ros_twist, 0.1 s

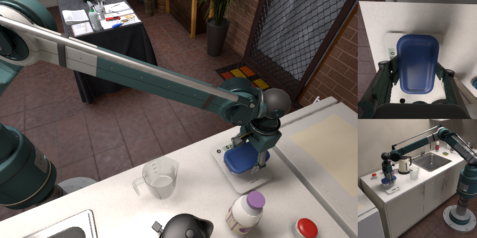R 966 -523 89, -1 0 -100, 0 -100 0, 95. Camera 566 -773 808, 27 58 -77, 91 -42 0

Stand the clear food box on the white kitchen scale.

twist: {linear: {x: 0.013, y: -0.004, z: -0.028}, angular: {x: 0.00, y: 0.00, z: 0.00}}
gripper: {position: 0.088}
